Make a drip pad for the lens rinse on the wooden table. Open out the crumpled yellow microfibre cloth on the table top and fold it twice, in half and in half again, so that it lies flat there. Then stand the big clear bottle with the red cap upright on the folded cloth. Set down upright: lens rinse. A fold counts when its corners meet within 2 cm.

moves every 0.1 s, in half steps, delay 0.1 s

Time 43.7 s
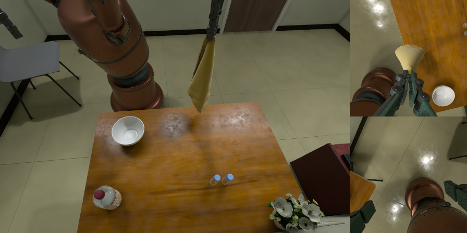C558 R342591403500600500423500564138e292546472 L527580383500600501456501410004e442541387

hold
hold
hold
hold
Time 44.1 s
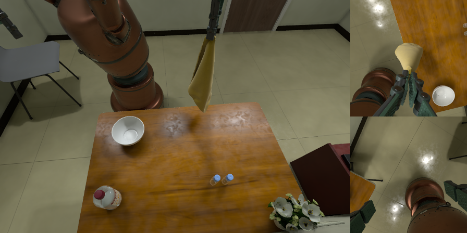C558 R342591403500600500423500564138e292546472 L527580383500600501456501410004e442541387

hold
hold
hold
hold
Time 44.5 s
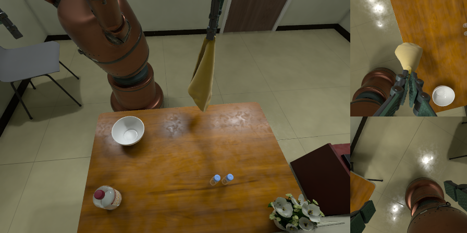C558 R342591403500600500423500564138e292546472 L527580383500600501456501410004e442541387

hold
hold
hold
hold
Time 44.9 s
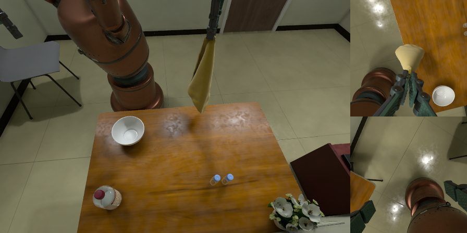C558 R342591403500600500423500564138e292546472 L527580383500600501456501410004e442541387

L514502505498516499500e511504498
L529504508498532499500e524508497
L541508512500542497500e536510498
L545508512501546498500e540514496
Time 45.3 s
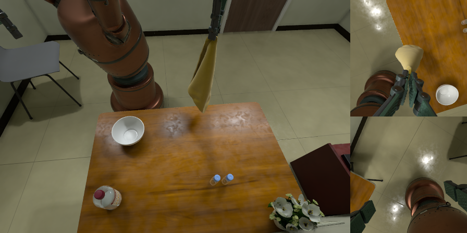C558 R342591403500600500423500564138e292546472 L530580384501600500443501418004e445542386

L545510512501548498500e540516496
L545508512500548497500e541518494
L544510514500548497500e540518496
L544510514500546497500e542520496
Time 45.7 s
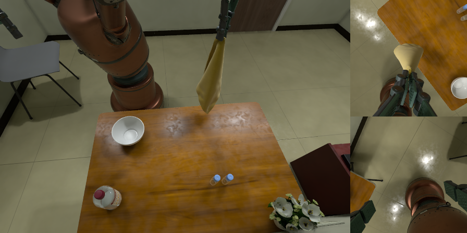C558 R342591403500600500423500564138e292546472 L538582386502600500423501437004e453545386

L544508514500546497500e541520497
L545508512500546497500e544522497
L545508512500548497500e541514504
L545510512501548498500e540514509
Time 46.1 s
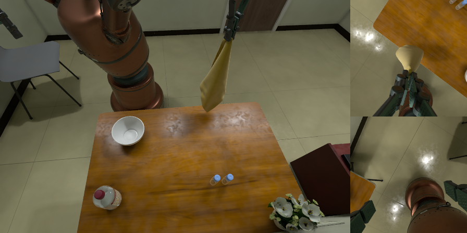C558 R342591403500600500423500564138e292546472 L545583388503600499410502457004e458548385

L542510513500548497500e541516507
L541508512500544497500e539516508
L529506508500530497500
L514502505501516498500
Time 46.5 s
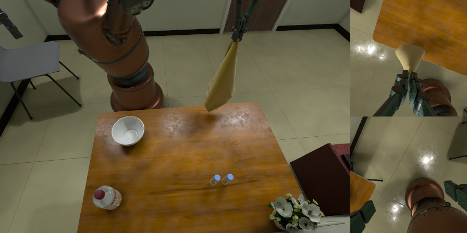C558 R342591403500600500423500564138e292546472 L553585390503600498401503485004e467551387

hold
hold
hold
hold
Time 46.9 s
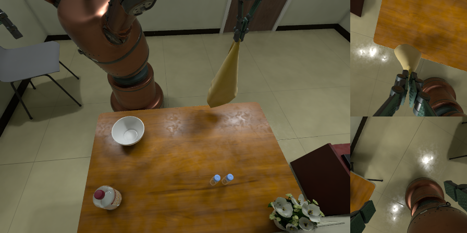C558 R342591403500600500423500564138e292546472 L553585390504600499401504487004e467551387

L487508484
L472520463500500503500
L456532442502500504500
L446540430503502507500
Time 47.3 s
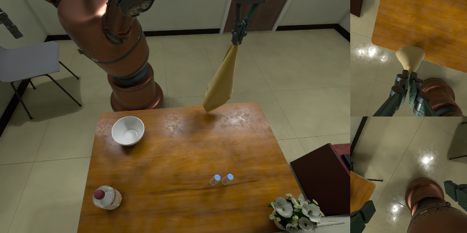C558 R342591403500600500423500564138e292546472 L551588387503600499401503487004e465551385

L441542424
L439544423
L438544422499502502500
L438546425e433508470
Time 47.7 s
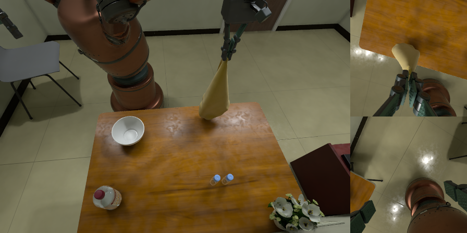C558 R342591403500600500423500564138e292546472 L541595374501600500401501487004e456554378

L440550426500504500500e437506475
L444554431500506500500e441510476
L447556436499510502500
L451558438499512502500
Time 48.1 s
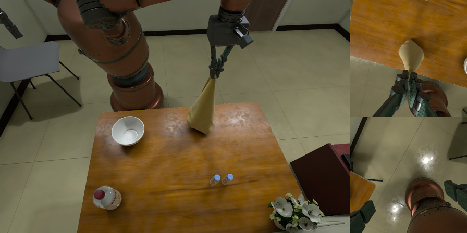C558 R342591403500600500423500564138e292546472 L529606359501600500400501490004e442557372

L454560443499514502500
L458564446500514500500
L458566446500514500500
L459566447500512500500
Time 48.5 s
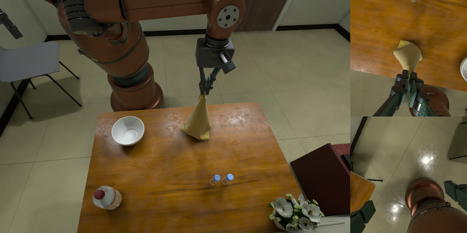C558 R342591403500600500423500564138e292546472 L522617349501600501400501498004e435560369

L458564446498514499500
L458566448497514500500
L458566446497514500500e471514489
L459566447500512500500e475514490
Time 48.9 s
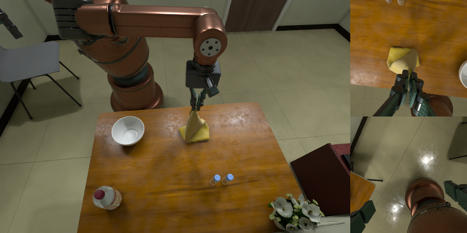C558 R342591403500600500423500564138e292546472 L516627341501600500400501505004e430563366

L459566447500512500500
L459566447500514500500
L458566448497522500500
L459566447498530499500
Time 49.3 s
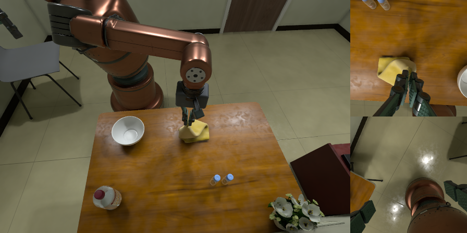C558 R342591403500600500423500564138e292546472 L509639331501600501401501512004e425566364

L458564448498536499500
L460564450500538500500
L460564450499538502500
L463566449499538502500
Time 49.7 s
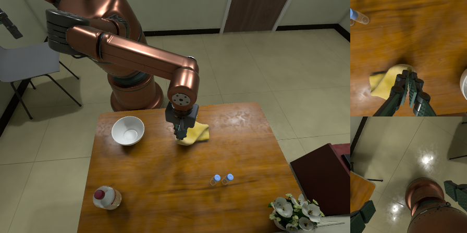C558 R342591403500600500423500564138e292546472 L502650322501600500405501532004e422569362

L461566448497538500500
L461566448498538499500e500518490
L461564448498538499500
L461564448500540500500
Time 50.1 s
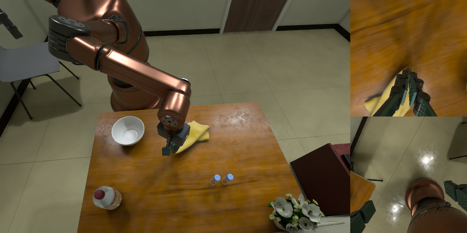C558 R342591403500600500423500564138e292546472 L495662313501600500415500552004e421573361

L461564451500538500500
L461564451497538500500
L465560453497536500500
L468552458497532500500
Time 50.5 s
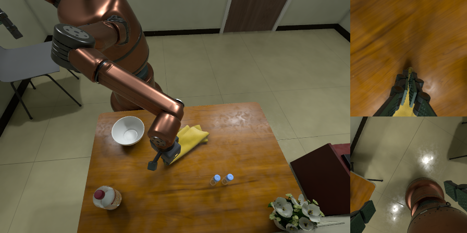C558 R342591403500600500423500564138e292546472 L488674304501600500429500570004e422578358

L478534472
hold
hold
hold
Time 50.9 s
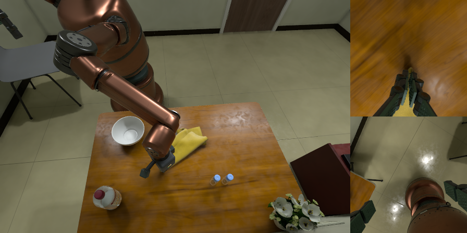C558 R342591403500600500423500564138e292546472 L485680300501600500437501578004e422582357

L500500500
L500500500500502500522
hold
hold
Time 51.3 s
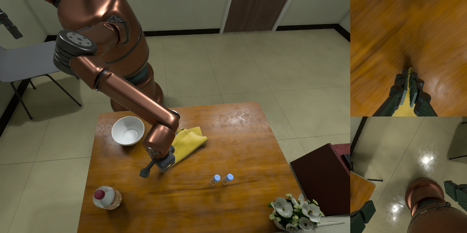C558 R342591403500600500423500564138e292546472 L485680300500600499438501578010e422582357

hold
hold
hold
L500498500
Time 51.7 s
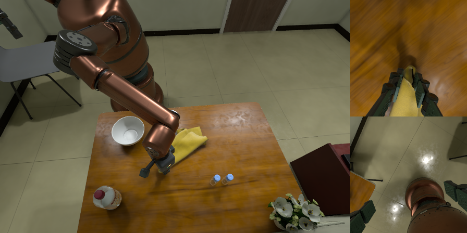C558 R342591403500600500423500564138e292546472 L485680300500600499438501578026e422582357

hold
L500492500500500500504
L499472502
L502446504500500500514
L513420519500498500500
L529408538500496500520e505446523
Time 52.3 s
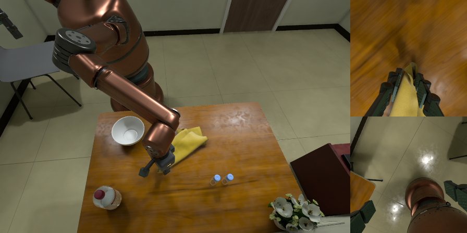C558 R342591403500600500423500564138e292546472 L485676300500600499438501578033e422580357

L548414563500494500500
L563430584500492500519
L572444595502490501500
L574450599502490501522
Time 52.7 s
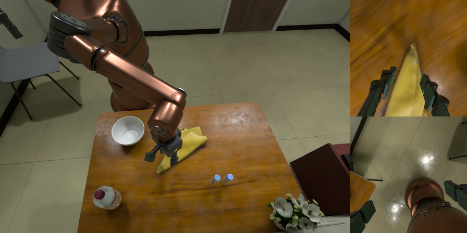C558 R342591403500600500423500564138e292546472 L492661309501600499435502576057e422571362

L576450597502490501500
L574450599501490498519e532464520
L574450599501490498500
L574450599503490500522
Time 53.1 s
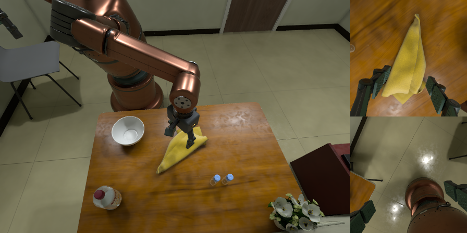C558 R342591403500600500423500564138e292546472 L505653325500600499431501572083e427564365

L576450600502490501500
L576450597502490501519
L574452599500490500500
L574452596501490498517e546484518
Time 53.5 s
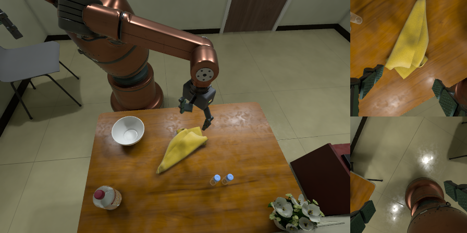C558 R342591403500600500423500564138e292546472 L518644343500600499427501568108e434559369

L564458587501492498500
L554464570503494500500
L533478543
L517488522
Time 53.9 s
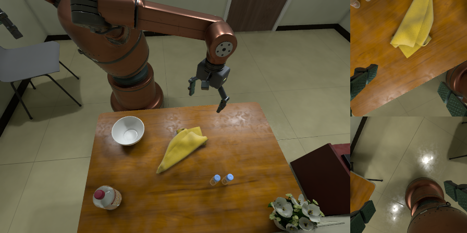C558 R342591403500600500423500564138e292546472 L530636359500600499423501564125e443557372

hold
hold
hold
L493520493500500500487
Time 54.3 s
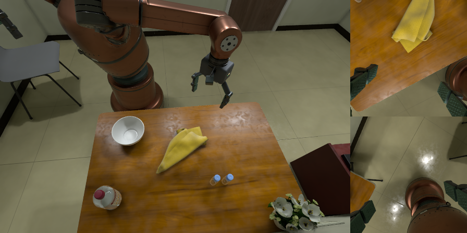C558 R342591403500600500423500564138e292546472 L531635360500600500423500564125e443557372

L485540482500500500471
L478560472
L474568467500500500461
L474572464
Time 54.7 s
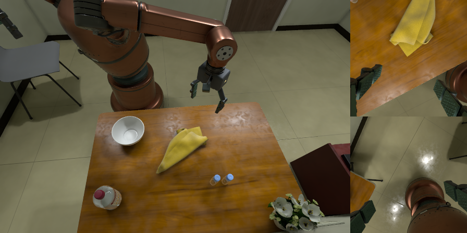C558 R342591403500600500423500564138e292546472 L528644356500600500423500564103e442559370

L473574466498500499462
L473572466
L473572466498500499464
L474572467e501514491
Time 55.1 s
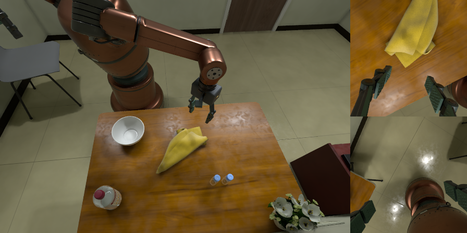C558 R342591403500600500423500564138e292546472 L524657350501600500423501564066e440562368

L474574467500500500471e506514492
L478572469
L480568476
L487564484
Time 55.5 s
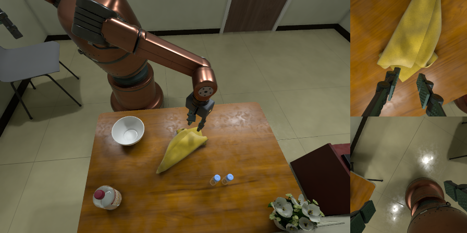C558 R342591403500600500423500564138e292546472 L520669345500600500423500564038e441565366

L493560493
L497556498
L500550500
L499534502
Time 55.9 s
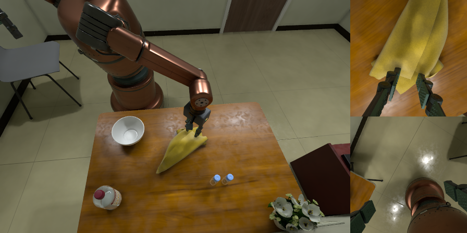C558 R342591403500600500423500564138e292546472 L519680343500600500423500564038e444568365

hold
hold
hold
hold
L500502500500500500490
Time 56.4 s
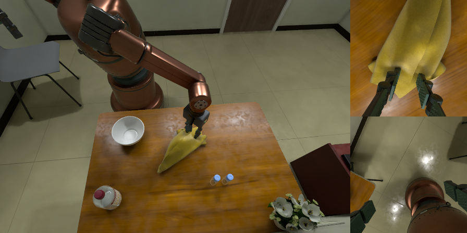C558 R342591403500600500423500564138e292546472 L519682344501600499423501564038e445569365

L500502500500500500490
L500502500500500500490
L499502502502500501490
L499502502502500501490
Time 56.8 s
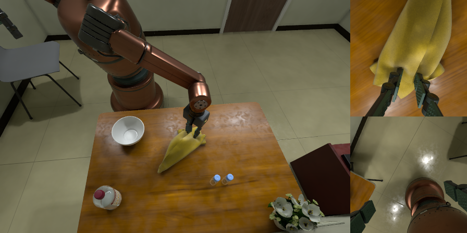C558 R342591403500600500423500564138e292546472 L519682343501600499423501564026e445569365

L499502502502500501490
L499502502500500500491
L499500502500500500493
L499500502500500500494
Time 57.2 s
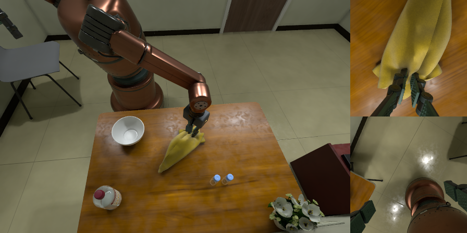C558 R342591403500600500423500564138e292546472 L519682344501600500423501564007e445569365

hold
hold
hold
L498500499499500502490
hold
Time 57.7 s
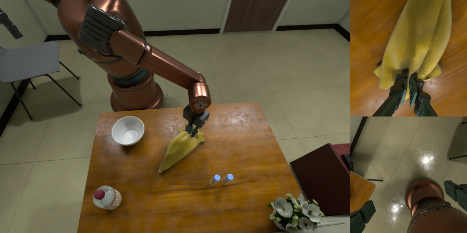C558 R342591403500600500423500564138e292546472 L519682344501600500423501564005e445569365

hold
L499500502
hold
hold
L503478495500506500500
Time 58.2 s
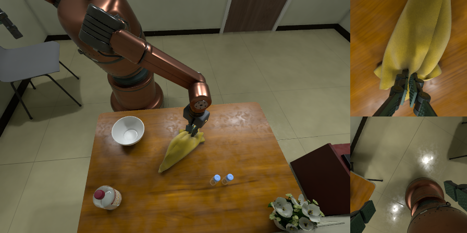C558 R342591403500600500423500564138e292546472 L519682344501600499423501564005e445569365

L510456490500510500500
L514438483500516500500
L515438486502516501500
L511456491
